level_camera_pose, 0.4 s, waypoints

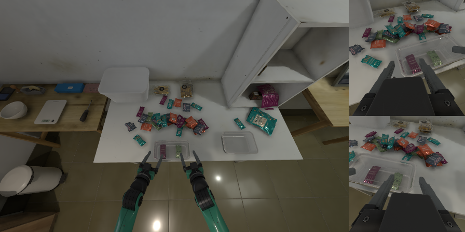R 78 701 110, -17 60 78, 98 4 18, 65. L -108 701 105, 23 59 77, 97 -4 -25, 65. Base. Head 0 63. Camera 808, 0 89 46, 100 0 0
R519675278483560578598504518065 L473675276523559577597496475065 B500500500 E500500

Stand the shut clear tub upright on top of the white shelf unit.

R521677269459550577588501547065 L472677269539550577590499455065
